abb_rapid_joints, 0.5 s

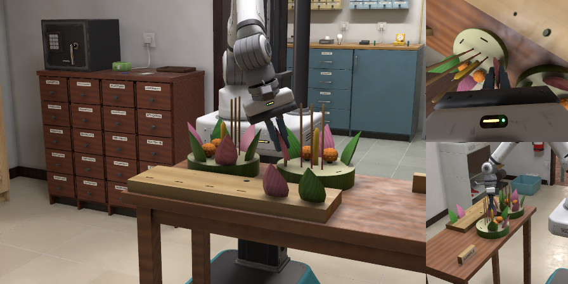R joints -26 28 111 26 45 -25, 463 276 91, -17 27 -95, 50 -81 -32, 10. Torso joints 455. Base. Camera 1622 672 388, -87 -43 -23, -44 90 -1
MoveAbsJ [-26.1,28.1,111.4,26.2,45.5,-24.9], vmax, fine, tool0;
g_MoveTo 10.0;
Set_torso [455.0];
Set_base [0.0,0.0,0.0];

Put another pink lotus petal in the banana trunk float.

MoveAbsJ [-26.1,29.4,111.7,26.9,44.1,-25.9], vmax, fine, tool0;
g_MoveTo 8.0;
Set_base [0.1,0.0,0.0];
